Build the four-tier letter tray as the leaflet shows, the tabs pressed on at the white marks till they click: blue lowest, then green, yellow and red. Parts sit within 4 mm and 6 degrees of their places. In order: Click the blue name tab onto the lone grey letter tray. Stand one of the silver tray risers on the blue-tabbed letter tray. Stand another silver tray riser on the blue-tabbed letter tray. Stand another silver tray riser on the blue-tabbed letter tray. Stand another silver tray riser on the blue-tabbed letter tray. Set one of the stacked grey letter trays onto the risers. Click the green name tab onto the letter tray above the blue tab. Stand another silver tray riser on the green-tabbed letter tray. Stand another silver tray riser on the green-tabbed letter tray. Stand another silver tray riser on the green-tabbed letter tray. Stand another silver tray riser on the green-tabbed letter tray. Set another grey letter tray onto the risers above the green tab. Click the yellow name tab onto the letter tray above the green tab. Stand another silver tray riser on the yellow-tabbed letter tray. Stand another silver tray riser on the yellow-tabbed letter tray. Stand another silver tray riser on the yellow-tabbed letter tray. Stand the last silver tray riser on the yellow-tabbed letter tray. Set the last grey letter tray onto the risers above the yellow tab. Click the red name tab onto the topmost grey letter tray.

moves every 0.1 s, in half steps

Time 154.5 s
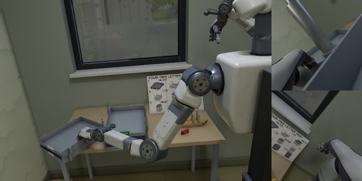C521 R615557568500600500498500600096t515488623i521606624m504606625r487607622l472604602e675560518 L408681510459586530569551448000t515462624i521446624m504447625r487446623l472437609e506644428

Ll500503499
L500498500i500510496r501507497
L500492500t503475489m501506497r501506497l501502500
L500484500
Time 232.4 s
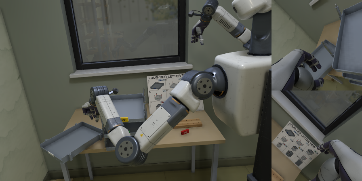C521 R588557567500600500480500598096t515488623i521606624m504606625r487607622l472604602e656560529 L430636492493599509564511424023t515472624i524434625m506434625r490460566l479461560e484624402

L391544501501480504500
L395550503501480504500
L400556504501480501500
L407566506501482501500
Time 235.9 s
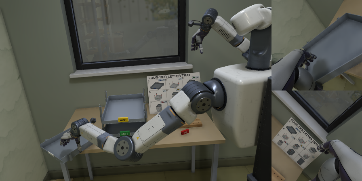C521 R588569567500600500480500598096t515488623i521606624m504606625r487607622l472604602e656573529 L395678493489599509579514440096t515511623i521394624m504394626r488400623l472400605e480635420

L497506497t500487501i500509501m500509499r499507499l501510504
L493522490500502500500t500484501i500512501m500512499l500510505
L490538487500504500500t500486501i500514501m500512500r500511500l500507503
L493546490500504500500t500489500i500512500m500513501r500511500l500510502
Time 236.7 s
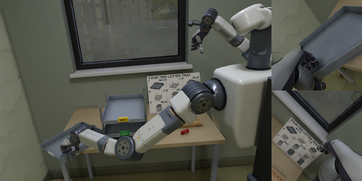C521 R588569567500600500480500598096t515488623i521606624m504606625r487607622l472604602e656573529 L393687491489599509578514438047t515483625i521422626m504421625r487422622l472425609e481636421

L500500500t500498500i500506500m500505500r500505500l500505500
Lt500497500i500506500m500505500r500506500l500505500
Lt500496500i500506500m500505500r500506500l501506500
Li500506500
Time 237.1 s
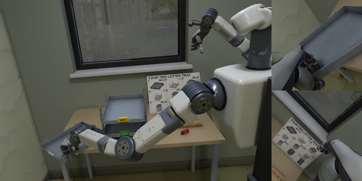C521 R588569567500600500480500598096t515488623i521606624m504606625r487607622l472604602e656573529 L393687491489599509578514438032t515478625i521431626m504429625r487431622l472433609e481636421

Lt500495500i500506500m500505500r500506500l500506500
Lt500494500i500506500m500505500r500506500l500505500
Lt500494500i500506500m500505500r500506500l500505500
Lt500494500i500506500m500505500r500506500l500506500
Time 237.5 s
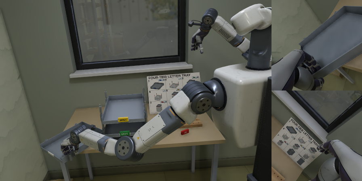C521 R588569567500600500480500598096t515488623i521606624m504606625r487607622l472604602e656573529 L393687491489599509578514438019t515471625i521439626m504436625r487439622l472440609e481636421

Lt500494500i500506500m500505500r500506500l500506500
Lt500494500i500507500m500505500r500506500l500505500
Lt500494500i500507500m500505500r500506500
Lt500494500m500505500l501501500
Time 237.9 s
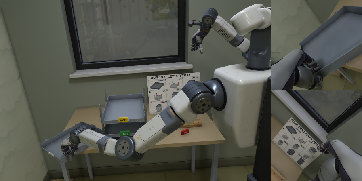C521 R588569567500600500480500598096t515488623i521606624m504606625r487607622l472604602e656573529 L393687491489599509578514438005t515464625i521447626m504442626r487446622l472446610e481636421

Lt500494500m500505500
Lt500499499m500506500
Lt500494498i500505498m500500499r501503499l500502499
Lt500490497i499508498m500500499
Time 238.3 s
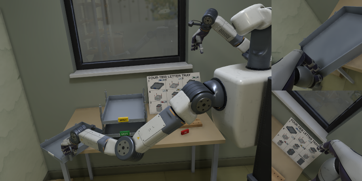C521 R588569567500600500480500598096t515488623i521606624m504606625r487607622l472604602e656573529 L393687491489599509577514438000t515463625i521448626m504447626r487448622l473446610e481636421

Lt501485495i499508497m500500498
Lt501484495i499508497
L497500497t501485495r500503499
L490500490500504500500m500501500
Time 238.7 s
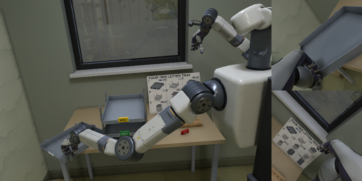C521 R588569567500600500480500598096t515488623i521606624m504606625r487607622l472604602e656573529 L393687491489599509577514438000t515463625i521449626m504447624r488448622l472447609e481636422

L480500483500508500500
L476500479501510501500
L476500479501510501500
L477500480500510500500
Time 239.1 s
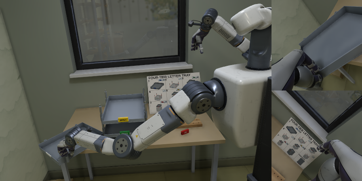C521 R588569567500600500480500598096t515488623i521606624m504606625r487607622l472604602e656573529 L389687488490599510573514434000t515463625i521450626m504448624r487449622l472447609e479633422

L482500484500508500500
L489500491
hold
hold
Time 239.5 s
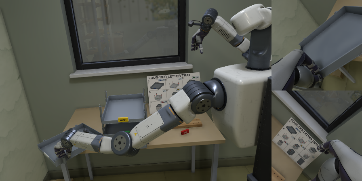C521 R588569567500600500480500598096t515488623i521606624m504606625r487607622l472604602e656573529 L386687486490599510571514431000t515463625i521450626m504448624r487449622l472447609e477631423

L500500500
Lt501487496i499506498
Lt500494498i500502499r500501500
Lt500501500i500499500m500499500r500499500l500499500
Lt500503500i500497501m500497500r500497500l500498500
Lt500504499i500496500m500495500r500497499l500495500
Lt500508499i500485501m500490501r500486500l500489500
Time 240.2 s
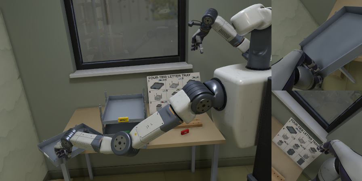C521 R588569567500600500480500598096t515488623i521606624m504606625r487607622l472604602e656573529 L386687486490599510571514431006t515467625i521448626m504444624r487445622l472443609e477631423

Lt500506499i500490499m500493501r500489500l500491500
L500480500t500502500m500495501r500493500l500493500
L503454503501500501500i500497499
L521438518510500510500
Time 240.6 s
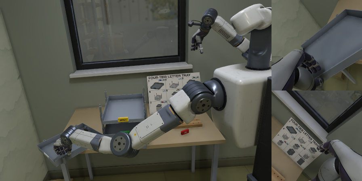C521 R588569568500600500480500598096t515488623i521606624m504606625r487607622l472604602e656573529 L387681486489599511571515431018t515471625i521438625m504437625r487436622l472435609e477631421

L547440538523500523500t500499500
L571464554532500533500
L579488562537500537500
L565516551530500530500
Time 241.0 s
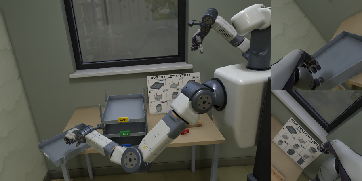C521 R588569567500600500480500598096t515488623i521606624m504606625r487607622l472604602e656573529 L399675498468590531564544438018t515470625i521437625m504437625r487436622l472434609e488643411

L538532533520500520500
L516530516
hold
hold
